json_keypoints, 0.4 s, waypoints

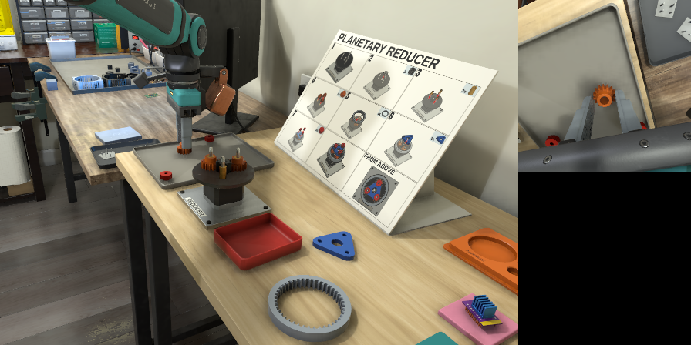R 486 500 33, 0 0 -100, 0 100 0, 31. Camera 255 -378 394, 39 81 -43, 91 -41 5
{"arm": {"points": [485.7, 500.6, 153.3, 485.4, 475.2, 33.3, 485.6, 525.7, 33.3]}}

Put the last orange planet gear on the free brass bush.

{"arm": {"points": [485.6, 500.4, 148.8, 485.3, 475.1, 28.8, 485.5, 525.6, 28.8]}}
